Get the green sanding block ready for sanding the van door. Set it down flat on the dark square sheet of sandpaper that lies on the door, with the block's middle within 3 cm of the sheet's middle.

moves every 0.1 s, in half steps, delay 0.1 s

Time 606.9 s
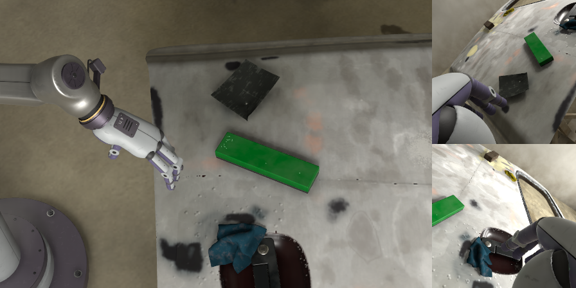C556 R459786429500600501595500469106t516488636i528615637m505616638r482616634 L428780545500600500405500531106t517512636i528385637m506384638r482384634

hold
R510502506498494504500t500505501i500495501m500495500r500495500
R525506519496486508500
R540512532493478512500i499494500m500495500r500495500
R550514539491472514500t500505500i500496500m500495500r500495500
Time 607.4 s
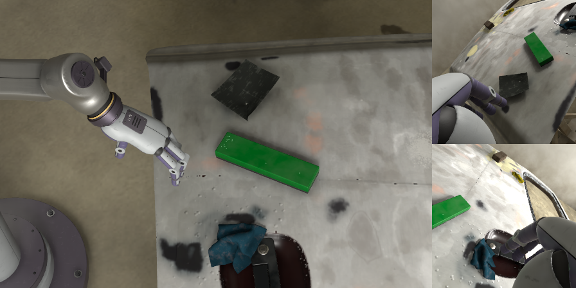C556 R462786431496600498597503476102t517492637i528610638m506611638r483611634 L428780545500600500405500531106t517512636i528385637m505384638r482384634

R554516539491468514500t500501500i500499500m500499500
R554516539493466512500t500511502i500495501m500497500r500497500
R554518539496466510500t500501500i500498500
R556522541498464508500t500509501i500495501m500497500r500499500
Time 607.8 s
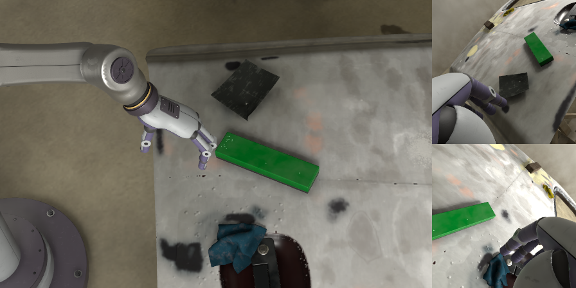C556 R474790440488599491599512500092t517499638i527606639m506608638r483607634 L428780545500600500405500531106t517512636i528385637m506384638r482384634

R554524539500464506500t500516501i499491501m500494500
R552522537500464504500t500497499i500502499m500499500
R550522535502464500500i500504499
R552526537504464498500
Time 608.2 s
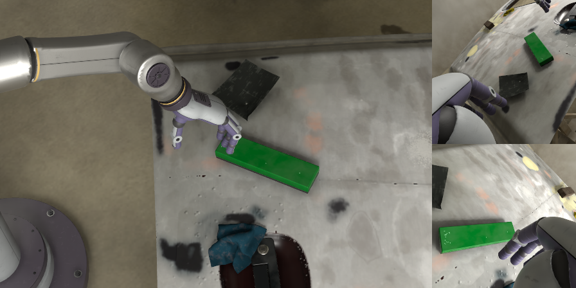C556 R485795448486598487595517526081t517505638i527602639m506604638r483607634 L428780545500600500405500531106t517512636i528385637m505384638r482384634

R550530535504464498500
R546530534504464496500
R543530530504464492500
R541532530504466490500
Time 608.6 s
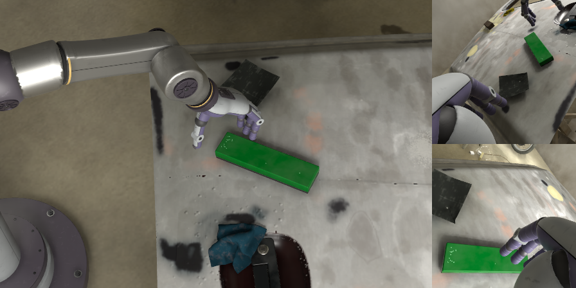C556 R496801456492599487585514552092t517497637i527606638m506606638r483607634 L428780545500600500405500531106t517512636i528385637m506384638r482384634

R539536530504466490500
R533540530506466490500
R531544526507466488500
R529546523505466486500
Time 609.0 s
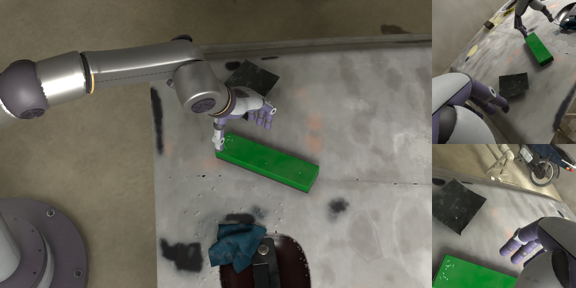C556 R504809463502599490569506572092t517497637i527606638m505606638r483607634 L428780545500600500405500531106t517512636i528385637m506384638r482384634

R525544519505470486500
R519544513505474488500
R514536507504478490500
R508528506504484492500
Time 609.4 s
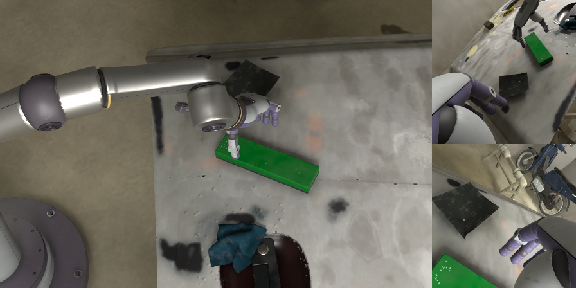C556 R510819467513599495552498586092t517497637i527606638m505606638r483607634 L428780545500600500405500531106t517512636i528385637m505384638r482384634

R504516502502492494500
R502506500
hold
hold
R500504500
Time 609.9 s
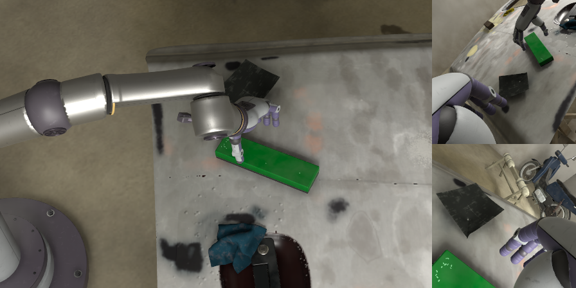C556 R511822467517599497547495588092t517497637i527606638m505606638r483607634 L428780545500600500405500531106t517512636i528385637m505384638r482384634

R504524496
R510546493500500502500
R512558493
R510554493
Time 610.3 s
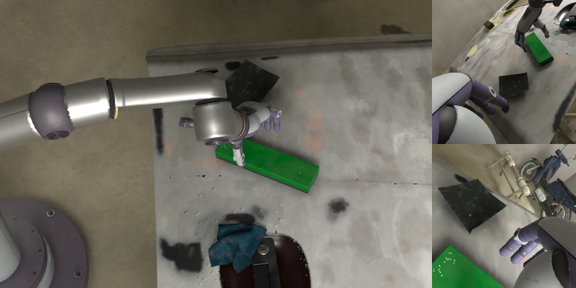C556 R512827467516599497547495588092t517497637i527606638m506606638r483607634 L428780544500600500405500531106t517512636i528385637m505384638r482384634

R508542494
R506530500
R502516502
hold
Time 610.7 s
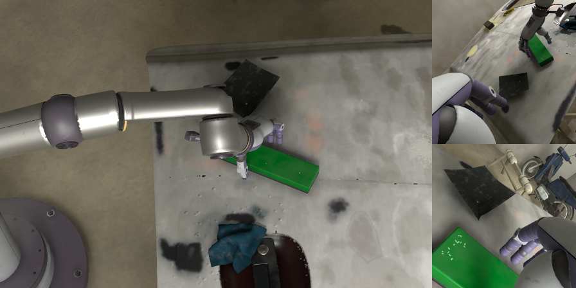C556 R514836466516599497547495588092t517497637i527606638m505606638r483607634 L428780545500600500405500531106t517512636i528385637m505384638r482384634

hold
hold
Rt500506500i500495500m500494500r500495500
Rt500512500i499490500m500489500r501489500
Rt500512500i499489500m500488500r501488500
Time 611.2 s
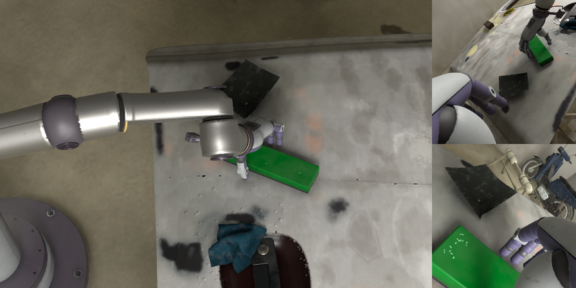C556 R514837466516599497547495588086t517500637i527603638m506603638r483604634 L428780545500600500405500531106t517512636i528385637m505384638r482384634

Rt500512500i499489500m500488500r501488500
Rt500511500i499489500m500488500r501488500
Rt500510500i499489500m500488500r501488500
Rt500499500i500501500m500500499r500496500
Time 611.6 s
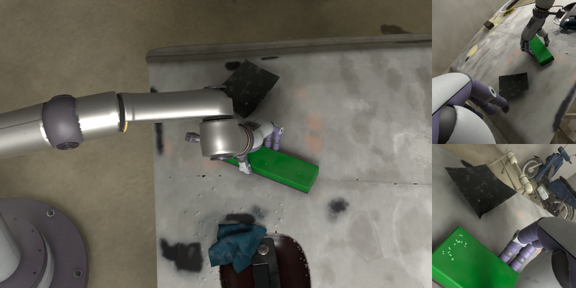C556 R514837466516599497547495588059t517513637i526589638m505589638r485589634 L428780545500600500405500531106t517512636i528385637m505384638r482384634

Rt500513499i500496499m500499499
Rt501529495i499489498m500495498r500497499
Rt502537492i499481497m500490498r500494499
Rm500489497
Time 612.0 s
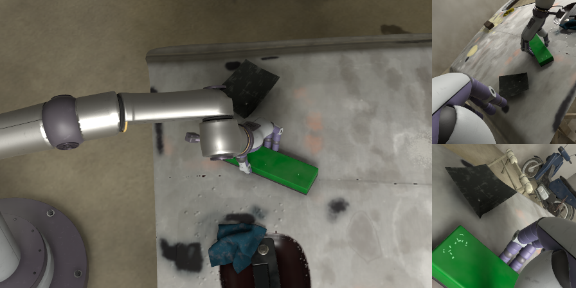C556 R514837466516599497547495588057t517515637i526588638m506588638r485588634 L428780545500600500405500531106t517512636i528385637m505384638r482384634

Rt502537491i498477496m500485497
hold
Rr501493499
hold
R500484500
R498454504
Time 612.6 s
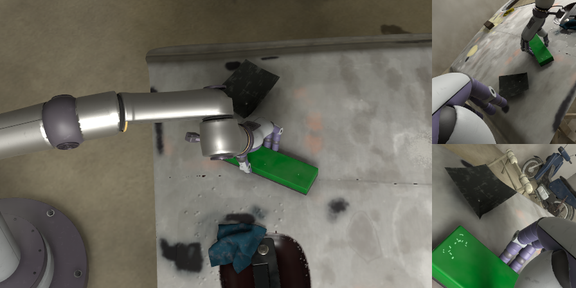C556 R514837466516599497547496588056t518515637i526587638m505587638r485587634 L428780545500600500405500531106t517512636i528385637m505384638r482384634

R493430520
R486424545
R485438567498500498500
R482456583496500498500
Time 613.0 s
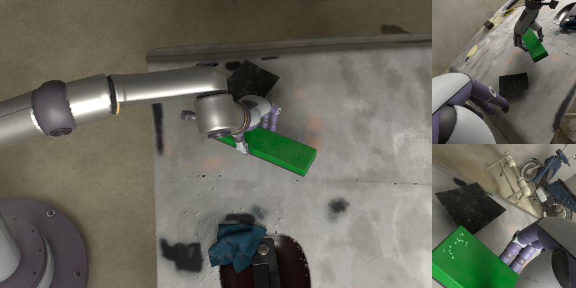C556 R511823472516599497547495588056t518515637i526587638m505587638r485586634 L428780544500600500405500531106t517512636i528385637m505384638r482384634

R481476593
R483490599498500498500
R485498599498500498500t501538490i498479496m500487497
R483500603496500498500
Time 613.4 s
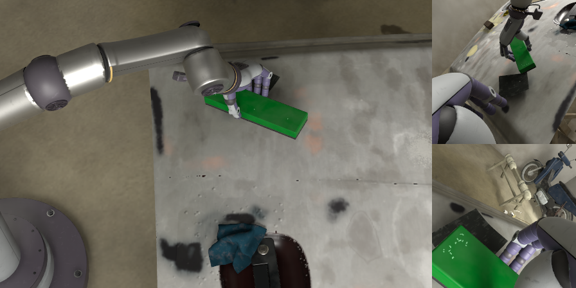C556 R508819493517598495547497588056t518515637i526587638m506587638r485586634 L428780544500600500405500531106t517512636i528385637m506384638r482384634

R485506599
R483520595498500498500
R488538574
R494556550
